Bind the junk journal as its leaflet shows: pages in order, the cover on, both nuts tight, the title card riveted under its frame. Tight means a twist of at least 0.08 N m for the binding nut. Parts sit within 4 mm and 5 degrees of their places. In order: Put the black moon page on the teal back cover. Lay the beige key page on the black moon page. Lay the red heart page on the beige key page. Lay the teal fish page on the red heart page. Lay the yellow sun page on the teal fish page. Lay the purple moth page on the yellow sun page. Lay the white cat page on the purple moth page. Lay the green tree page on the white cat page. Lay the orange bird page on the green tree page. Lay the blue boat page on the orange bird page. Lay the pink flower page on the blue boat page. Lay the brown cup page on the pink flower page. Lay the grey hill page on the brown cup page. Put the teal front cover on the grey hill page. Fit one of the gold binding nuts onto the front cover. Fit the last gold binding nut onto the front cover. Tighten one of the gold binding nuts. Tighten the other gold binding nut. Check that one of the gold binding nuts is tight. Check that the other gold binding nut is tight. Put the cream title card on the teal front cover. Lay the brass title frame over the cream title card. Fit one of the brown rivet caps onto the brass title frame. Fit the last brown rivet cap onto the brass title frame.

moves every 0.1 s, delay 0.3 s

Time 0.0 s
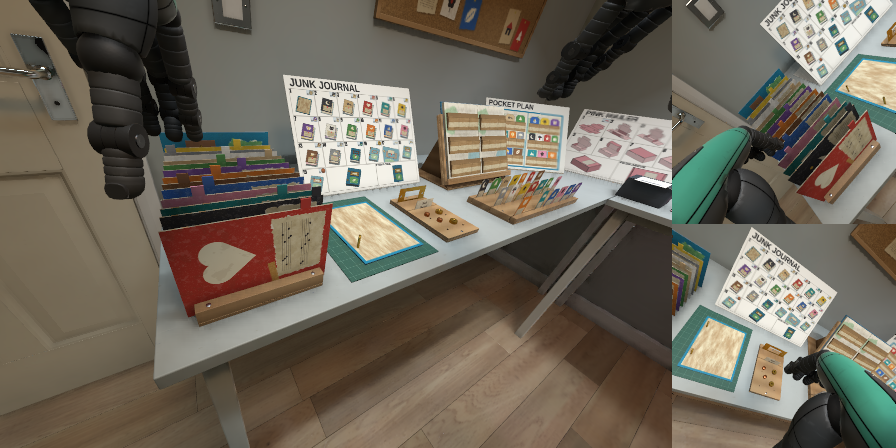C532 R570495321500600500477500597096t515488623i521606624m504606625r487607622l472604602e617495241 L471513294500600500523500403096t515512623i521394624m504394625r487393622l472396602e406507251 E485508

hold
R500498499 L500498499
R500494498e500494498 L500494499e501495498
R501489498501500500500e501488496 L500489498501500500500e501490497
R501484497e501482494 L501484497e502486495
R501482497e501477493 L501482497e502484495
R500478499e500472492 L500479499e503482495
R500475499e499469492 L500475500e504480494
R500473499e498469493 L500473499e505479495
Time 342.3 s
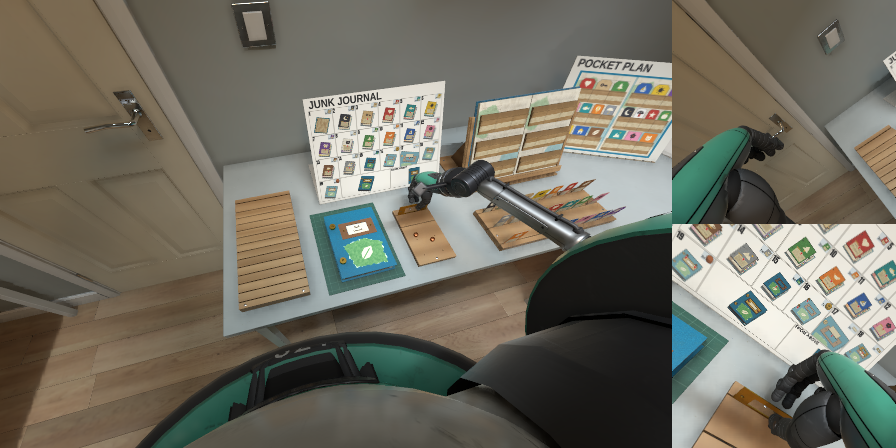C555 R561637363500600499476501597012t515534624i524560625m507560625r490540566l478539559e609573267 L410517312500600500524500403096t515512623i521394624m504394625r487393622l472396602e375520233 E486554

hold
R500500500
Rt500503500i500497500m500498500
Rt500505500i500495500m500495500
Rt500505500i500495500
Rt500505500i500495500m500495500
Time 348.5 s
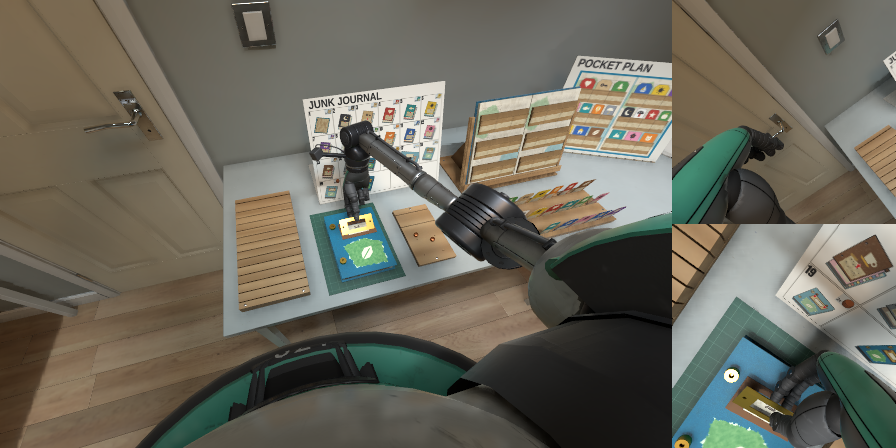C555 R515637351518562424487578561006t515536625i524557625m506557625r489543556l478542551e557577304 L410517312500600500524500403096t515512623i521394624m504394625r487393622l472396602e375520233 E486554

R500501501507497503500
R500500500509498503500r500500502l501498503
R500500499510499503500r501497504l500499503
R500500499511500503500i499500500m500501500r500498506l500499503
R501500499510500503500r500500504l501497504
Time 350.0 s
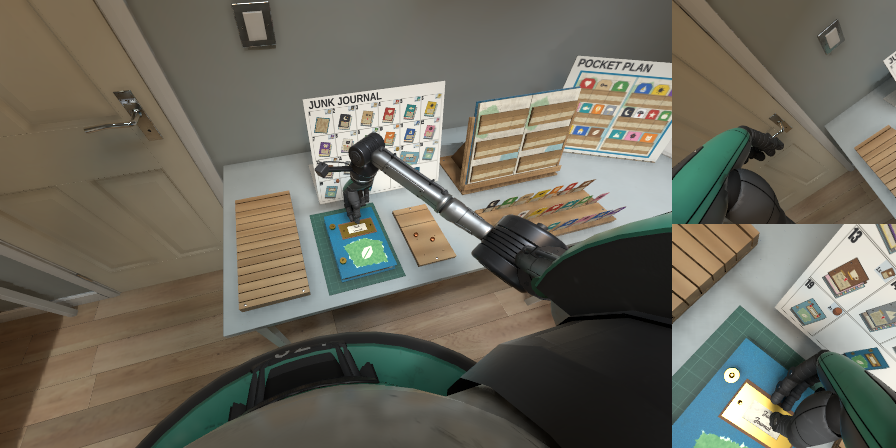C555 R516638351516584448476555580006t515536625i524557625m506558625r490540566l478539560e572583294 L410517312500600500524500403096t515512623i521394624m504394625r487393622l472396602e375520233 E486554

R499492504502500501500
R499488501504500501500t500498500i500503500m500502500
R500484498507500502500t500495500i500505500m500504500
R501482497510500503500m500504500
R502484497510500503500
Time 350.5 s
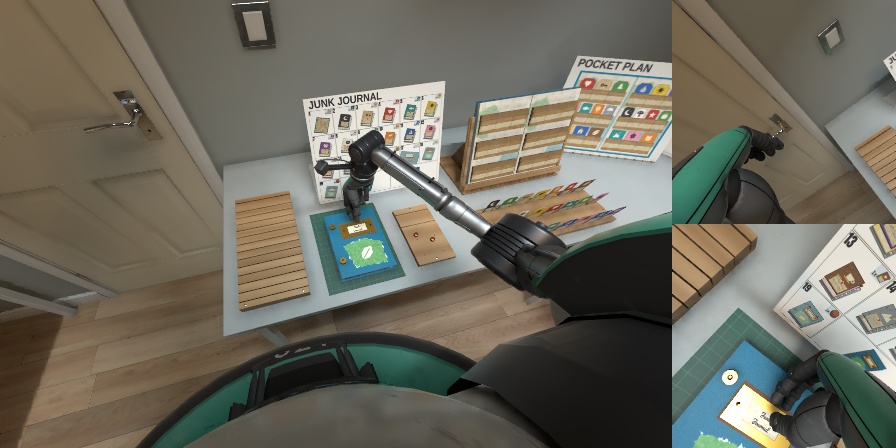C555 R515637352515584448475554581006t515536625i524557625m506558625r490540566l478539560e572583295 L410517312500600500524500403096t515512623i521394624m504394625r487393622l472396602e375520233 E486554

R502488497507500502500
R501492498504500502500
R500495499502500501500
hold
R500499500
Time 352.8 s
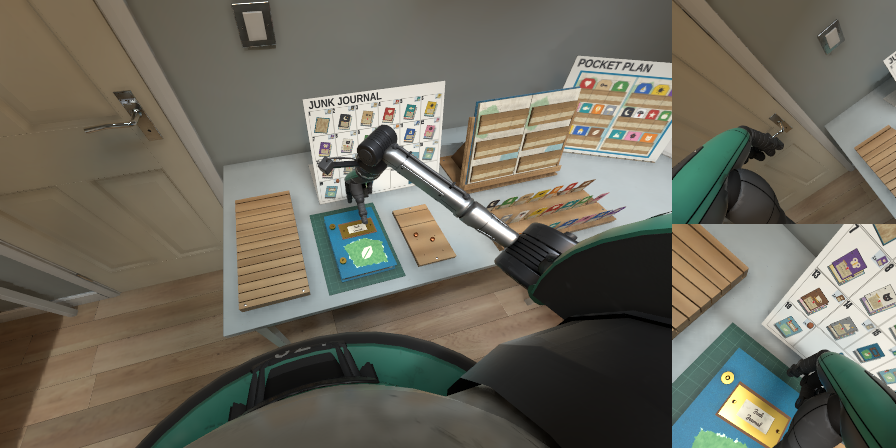C555 R516628351511593464473538589071t515488623i516604624m506543574r490540566l478539560e580583290 L410517312500600500524500403096t515512623i521394624m504394625r487393622l472396602e375520233 E486554

R546505487508499503500t500510497i500489491
R546507487509499503500t500511491i500489484
R547508487509499503500t501513484i501490487
R549508488508499503500t501510486i502490492
R549508488508499503500t501510492i502490498
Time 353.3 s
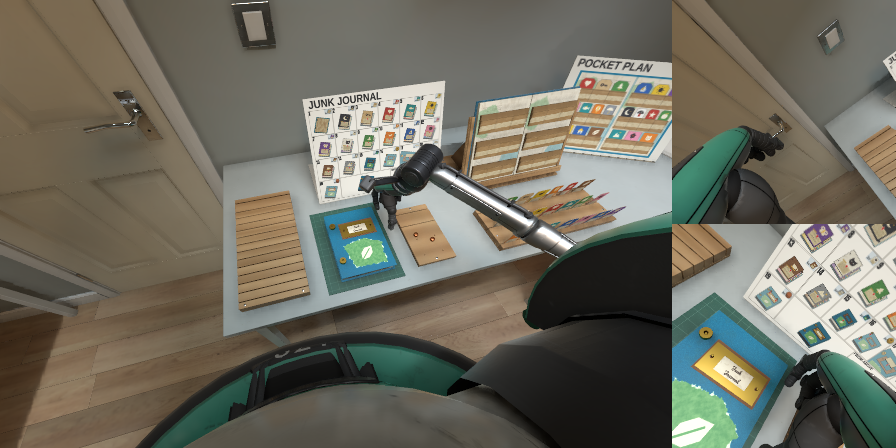C555 R538630345507597479470522593041t515507621i515582615m506543574r490540566l478539560e605575275 L410517312500600500524500403096t515512623i521394624m504394625r487393622l472396602e375520233 E486554

R548508487509499502500t501510497i501494500e532433488
R539509489508499502500t501511499i500495500e520428508
R528509492506499502500t500501499i500499499e506430526
R524509493504499502500t499494500i500499500
R519511493502499502500t500499500i500497500
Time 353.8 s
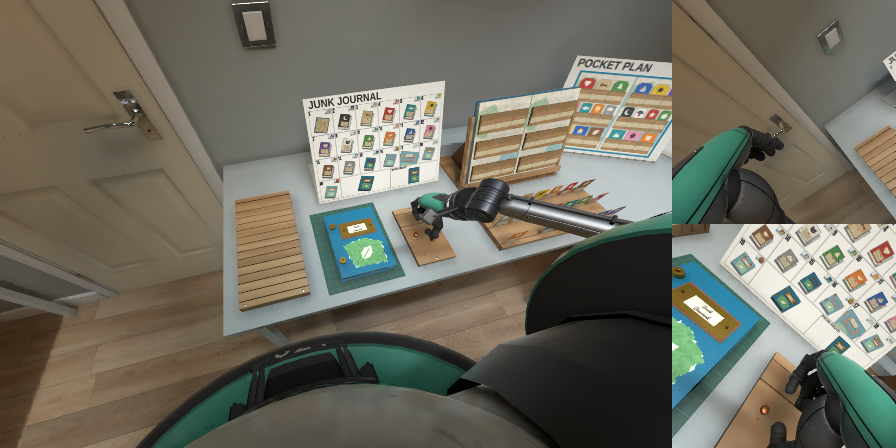C555 R561634340503600494468507594018t517523607i517569608m506543574r490540566l478539560e621552265 L410517312500600500524500403096t515512623i521394624m504394625r487393622l472396602e375520233 E486554

R513513495501500501500t500503500i500497500
R508510498
R504506499t501504500
R501503501t500501499i500497499r500500499
Rt501500500i500499500r500500501
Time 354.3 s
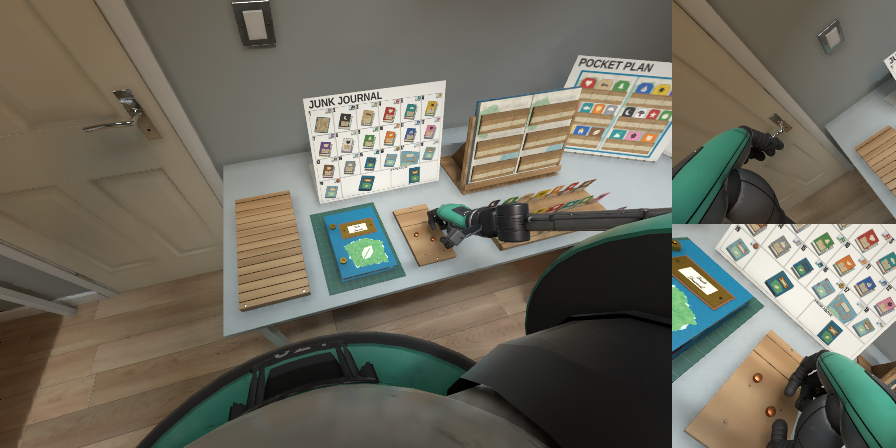C556 R571640337500600500466500594015t517525607i517566608m506543574r490540566l478539560e623531273 L410517312500600500524500403096t515512623i521394624m504394625r487393622l472396602e375520233 E486554

Rr500500501
Rt500503499i500497499m500501499r500500499l500501499
Rt500501500i500501500m500501501r500500499l501500500
Rt500501500i500501500
R499502500r500500501
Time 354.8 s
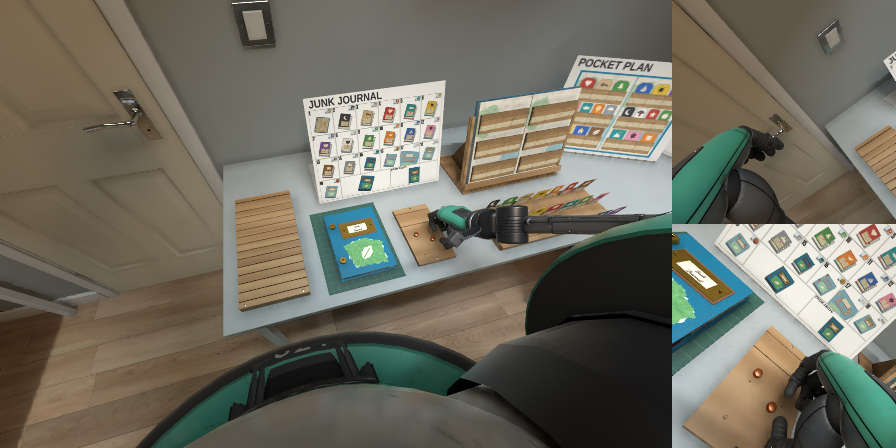C555 R572641337500600500466500594012t518527606i518565608m506543573r490540566l478539559e623533271 L410517312500600500524500403096t515512623i521394624m504394625r487393622l472396602e375520233 E486554

R499506501
R499510502e502525485
R500511503e501528483
R499511503e499524488
R499509502
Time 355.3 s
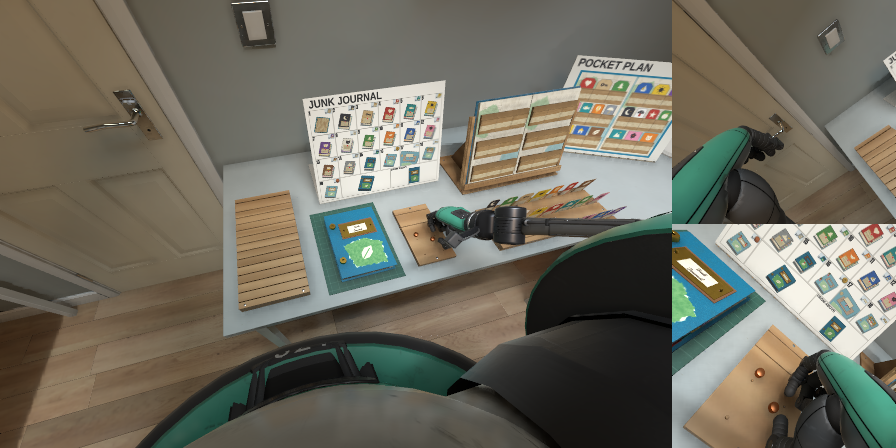C555 R572643337500600500466500594012t518528606i518566608m506544574r490540566l479539560e623536270 L410517312500600500524500403096t515512623i521394624m504394625r487393622l472396602e375520233 E486554

R499506502
R500504501
hold
hold
Rt500501500i500498500
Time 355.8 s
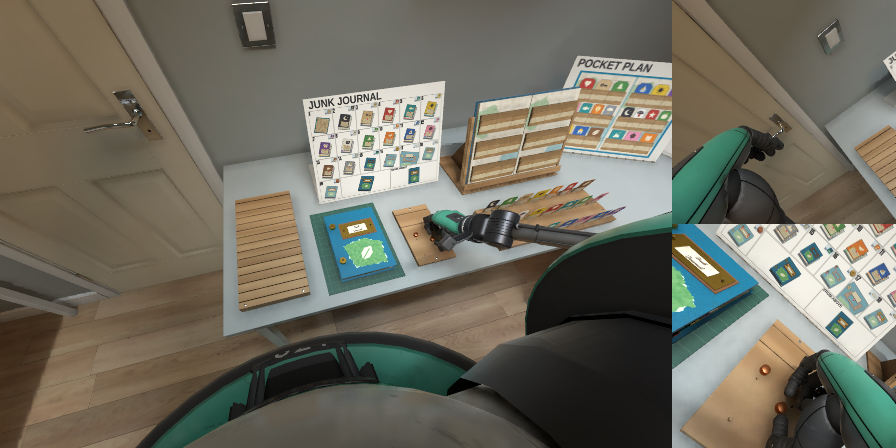C555 R571648339500600500466500594012t518528606i518566608m506544575r490540566l479539560e623547265 L410517312500600500524500403096t515512623i521394624m504394625r487393622l472396602e375520233 E486554

Rt500505500i500495500
hold
Ri501495500
Ri501495500
R500500500t500501500i501495500
Rt500502500i500495500
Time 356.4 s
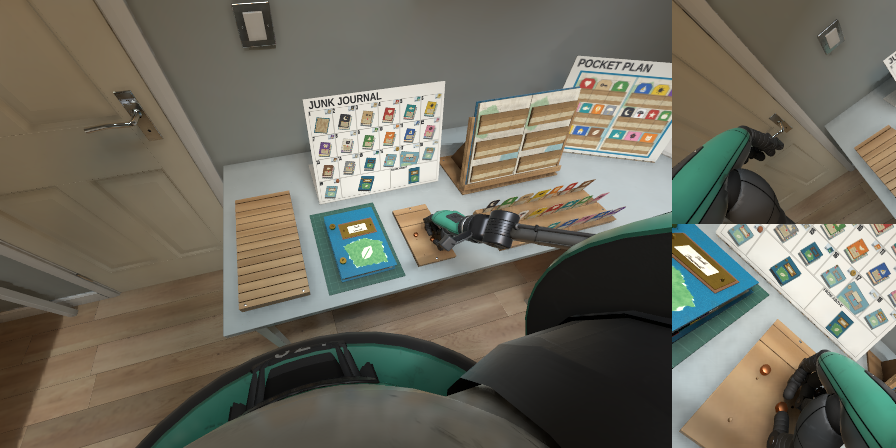C555 R571648339500600500466500594006t518532606i518562608m506544574r490540566l479539560e623548265 L410517312500600500524500403096t515512623i521394624m504394625r487393622l472396602e375520233 E486554

Ri500499500
Rt500501499i500498498m500500499r500500499
Rt501503498i501496497m500500497r500500497l500500498
Rt501505497i501494496
Ri501494497m500500497r500500497l501500497
Rt500506498i501493497m500500497r500500497e500496504
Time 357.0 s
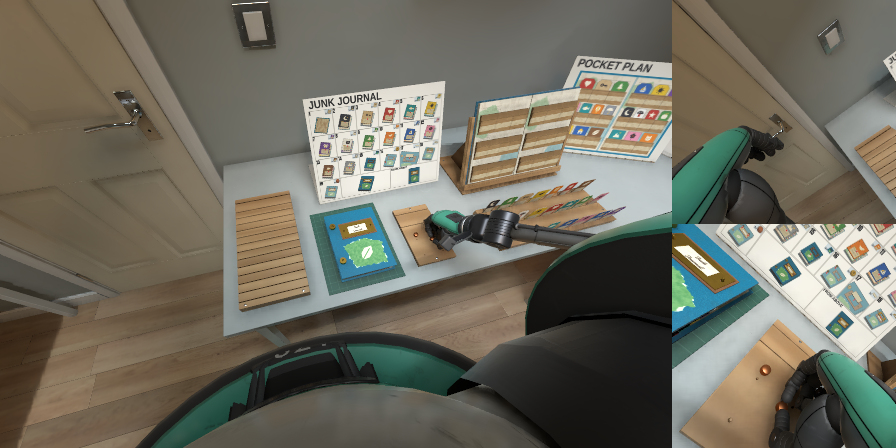C555 R571648339500600500466500594002t517534606i519557608m506544574r490540566l479539560e623548265 L410517312500600500524500403096t515512623i521394624m504394625r487393622l472396602e375520233 E486554

Rm500500497r500500497l501501497
Rm500500497r500500497e500496504
Rt500506497m500500497r500500497l500500498
R500499500m500500497r500501497l500500498
R499496500
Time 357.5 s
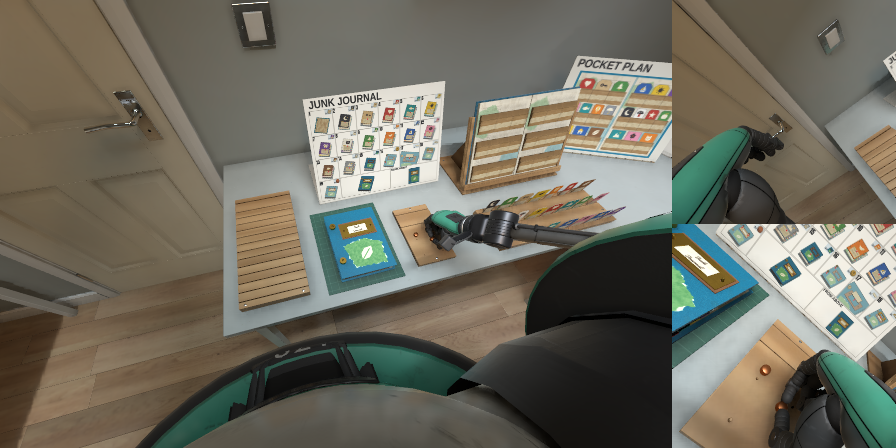C555 R571648339500600500466500594001t518534606i518557608m506544569r490540561l480539555e623546266 L410517312500600500524500403096t515512623i521394624m504394625r487393622l472396602e375520233 E486554

R499491500m500500497r500501498l500501498
R500487500
R500482500
R499477500m500501499r499501499l500501499
R490476500
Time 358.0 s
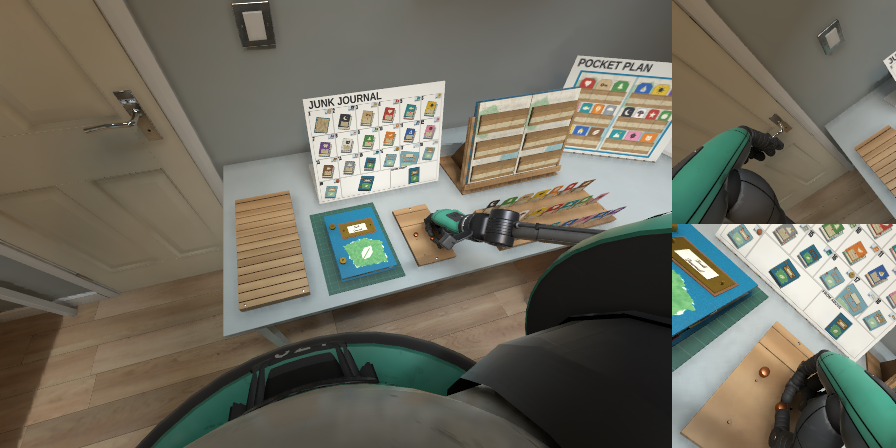C555 R571645339500600500466500594001t518534606i518557608m506544564r491541557l479540552e623542268 L410517312500600500524500403096t515512623i521394624m504394625r487393622l472396602e375520233 E486554

R476478500
R463485502r500502499l500501500
R456493504
R451498503
R448499503
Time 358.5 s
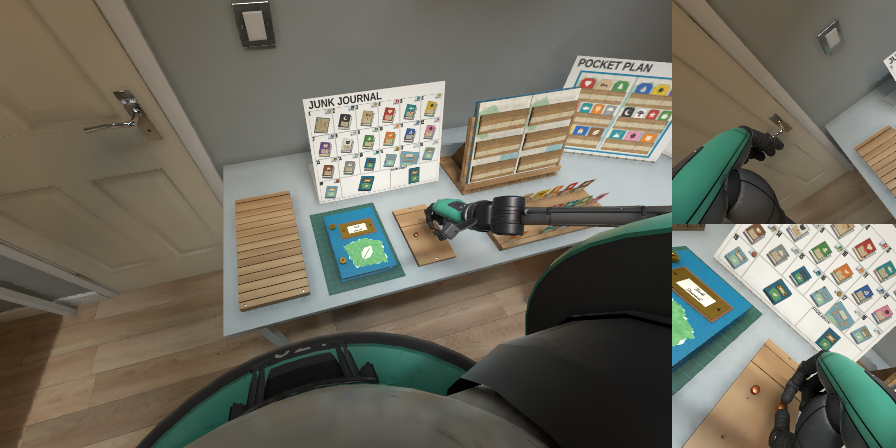C555 R564634339501600500467500594002t518534606i518557608m506545563r490542556l478541551e623538269 L410517312500600500524500403096t515512623i521394624m504394625r487393622l472396602e375520233 E486554

R447499503
R447498503
R448498503e465540513
R449500504
R452502504
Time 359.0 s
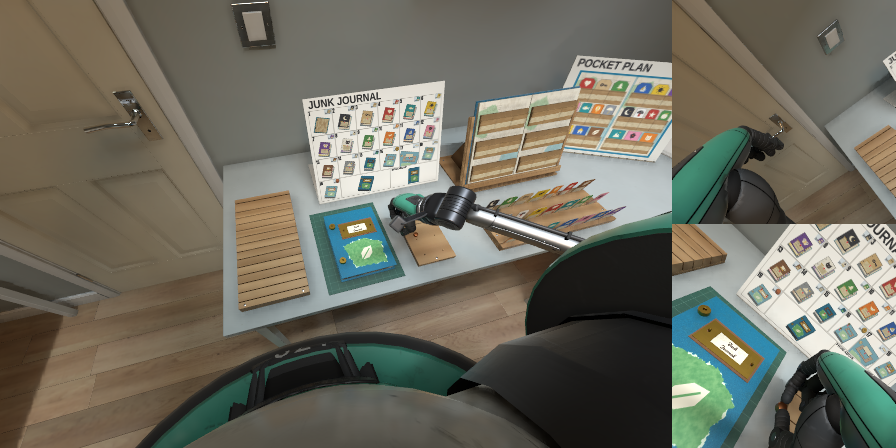C555 R537633341500600499466501594002t518534606i518556608m506545563r490543556l478542551e610572267 L410517312500600500524500403096t515512623i521394624m504394625r487393622l472396602e375520233 E486554

R458506503
R469508502
R480509501
R490508500
R496506500
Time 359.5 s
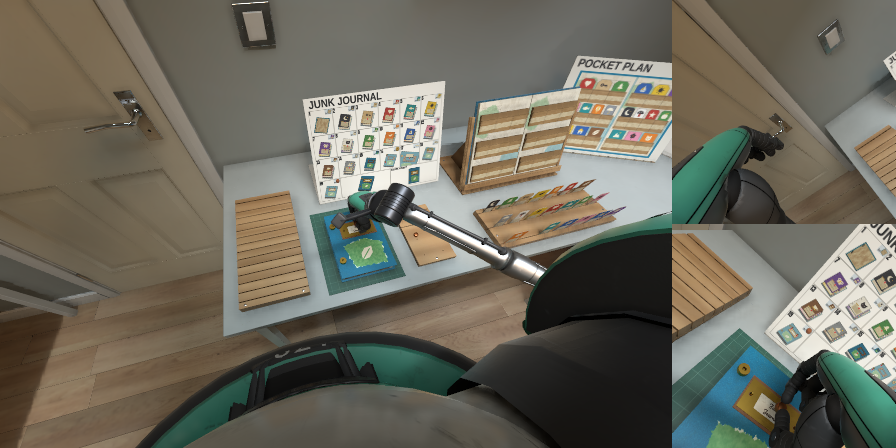C555 R512635343501600499466501594001t518534606i519556608m506545563r490543556l478542551e591587274 L410517312500600500524500403096t515512623i521394624m504394625r487393622l472396602e375520233 E486554

R499504499
R500503499
hold
hold
R500500500
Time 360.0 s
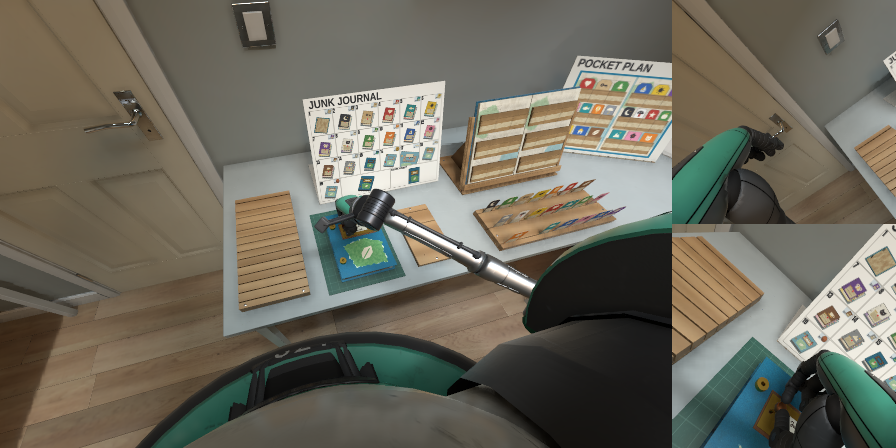C555 R508638343500600500466501594002t518534606i519556608m506545563r490543556l478542551e588589274 L410517312500600500524500403096t515512623i521394624m504394625r487393622l472396602e375520233 E486554

R501504501
R501508501
R501509501
R501507501
R500505500
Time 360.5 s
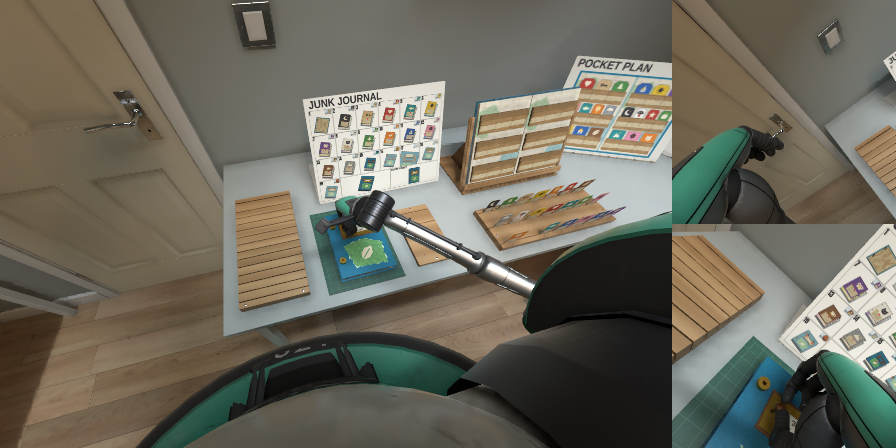C555 R508640343500600500466500594002t518534606i518556608m506545563r490543556l478542551e588589273 L410517312500600500524500403096t515512623i521394624m504394625r487393622l472396602e375520233 E486554

R500504500
R500504500t500504498i501495497
R500504500
R501505500
R501506500500500500500t499505498i501494497
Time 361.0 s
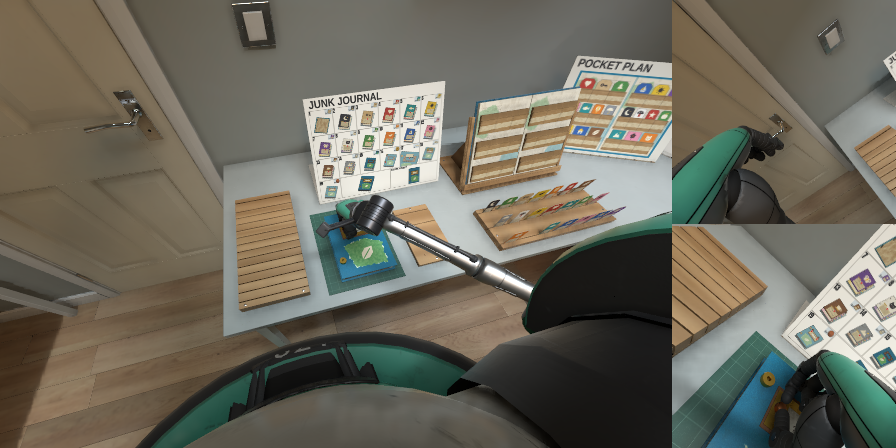C555 R508643343500600500466500594002t518534606i518556608m506545563r490543556l478542551e588590273 L410517312500600500524500403096t515512623i521394624m504394625r487393622l472396602e375520233 E486554

R501507500i501493497
R501507500
hold
hold
R501505500t500504499i501495498
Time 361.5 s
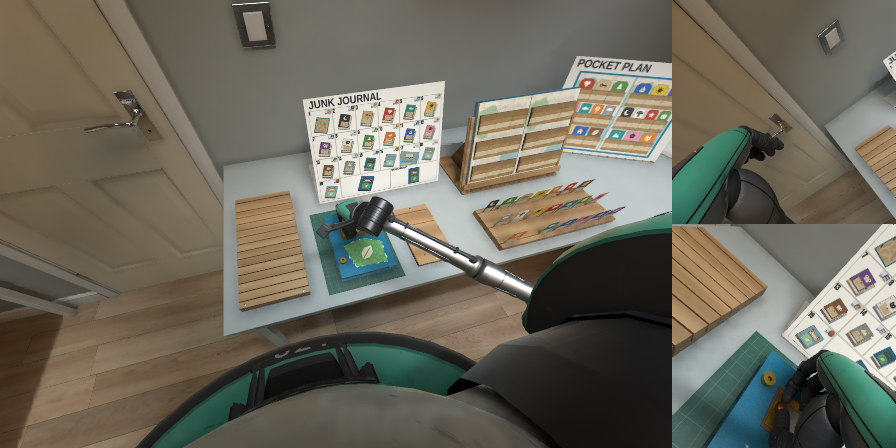C555 R508643344500600501466499594002t518534606i518557608m506545563r490543556l478542551e588590273 L410517312500600500524500403096t515512623i521394624m504394625r487393622l472396602e375520234 E486554

Rt500501499i500498499
R501504500t500499500i500501500
Rt500498500
R501499500t500497501i500502500
R501493500t500497501i500503500
R501488500t500495500i499507500m500500502r500499501l500499501
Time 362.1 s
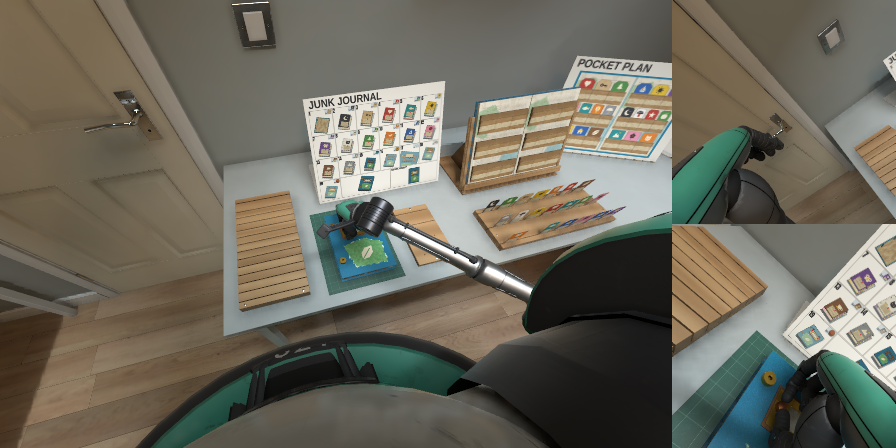C555 R508644344500600500466500594002t518534605i518557608m506545563r490543556l478542551e588590273 L410517312500600500524500403096t515512623i521394624m504394625r487393622l472396602e375520233 E486554

R501486500t500497500m500499506r500499502l500500503
R506488500500504500500m500498507r500498506l500499504
R512492500500509500500m500499507r500499504l501497504
R518492500500513500500m500500505r500497504l501498505
R522491499500516500500r500498504e507498493
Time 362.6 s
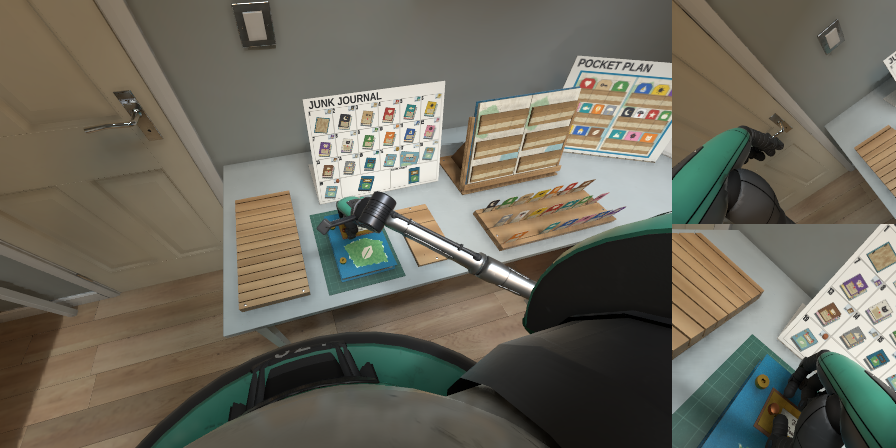C555 R509639343500600500467500594011t518528606i518565608m506544567r490542557l478542553e589589273 L410517312500600500524500403096t515512623i521394624m504394625r487393622l472396602e375520233 E486554

R524492499500518500500m500500502e507498493
R524494499500518500500l500500502
R524496498500518500500r500501501
R523497498500518499500r500501501
R524498499500519499500r500501501
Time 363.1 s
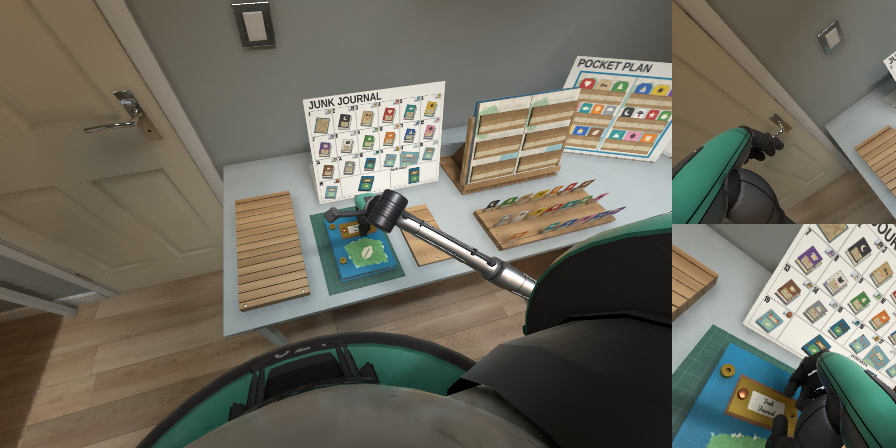C555 R520635343500600500494500600011t518528606i517565608m506543574r490539564l479539559e592589270 L410517312500600500524500403096t515512623i521394624m504394625r487393622l472396602e375520233 E486554

R524497499500519500500
R524498498499518500500
R524499498499518499500
R524500500500518499500
R524502500500518499500
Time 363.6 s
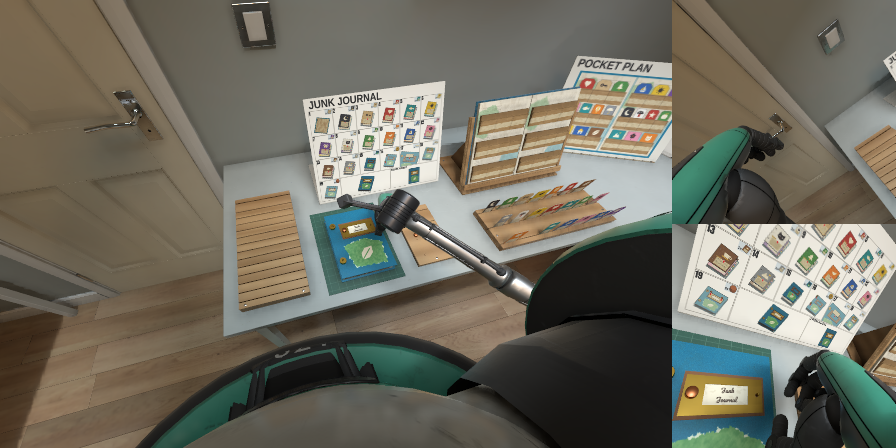C555 R534633342499600500532500595011t518528606i517565608m506543574r490540566l478539560e593590263 L410518312500600500524500403096t515512623i521394624m504394625r487393622l472396602e375520233 E486554

R524503500500518500500
R524502499500518500500e500501497
R524503498500518499500
R524504498500518499500
R524505499500518500500
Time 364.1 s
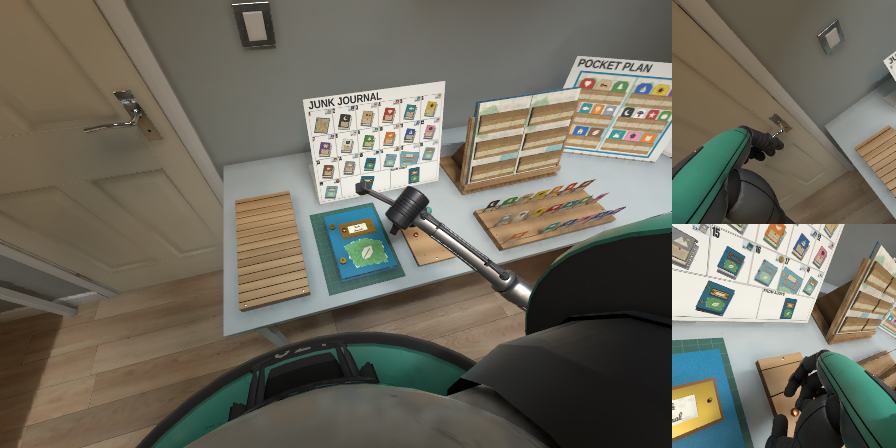C555 R547634342499600500562500579011t518528606i517565608m506543574r490540566l478539560e592591260 L410517312500600500524500403096t515512623i521394624m504394625r487393622l472396602e375520233 E486554

R523507499500517500500
R517512499500513500500
R510514500500508499500
R504511501
R501506501500501500500
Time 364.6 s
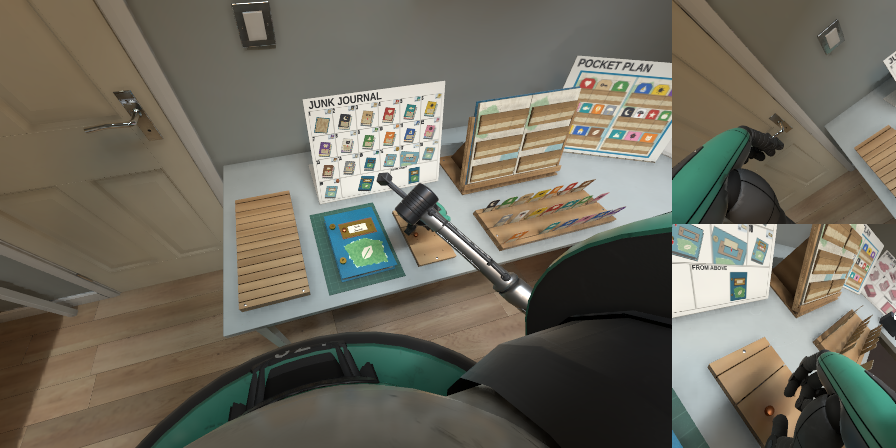C555 R559637341499600501582500558011t518528606i517565608m506543574r490540566l478539560e591592258 L410517312500600500524500403096t515512623i521394624m504394625r487393622l472396602e375520233 E486554

hold
hold
hold
R500505499
R500510499
R500512499
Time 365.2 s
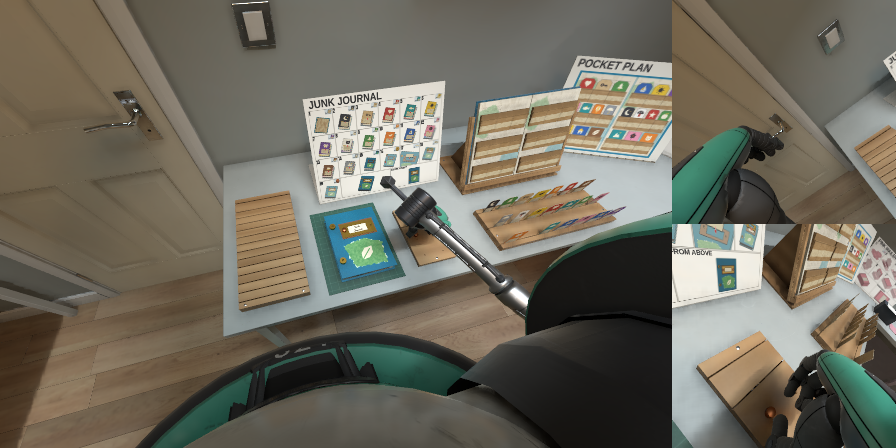C555 R560641341500600500584500554011t518528606i517565608m506543574r490540566l478539560e589593258 L410517312500600500524500403096t515512623i521394624m504394625r487393622l472396602e375520233 E486554

R501511500
R501509500
R500507500
R500504500
R500502500
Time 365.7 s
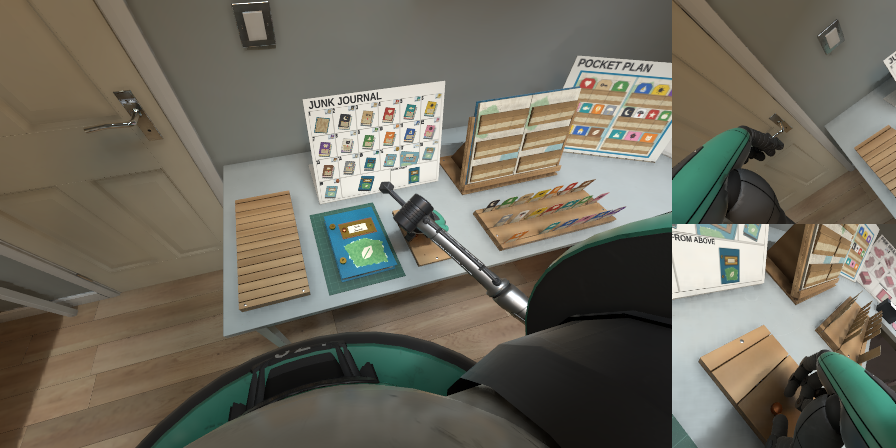C555 R560646341500600500584500554011t518528606i517565608m506543574r490540566l478539560e588594257 L410517312500600500524500403096t515512623i521394624m504394625r487393622l472396602e375520233 E486554

hold
hold
Rt499503500i500497500
Rt500505500i501495500
Ri501495500
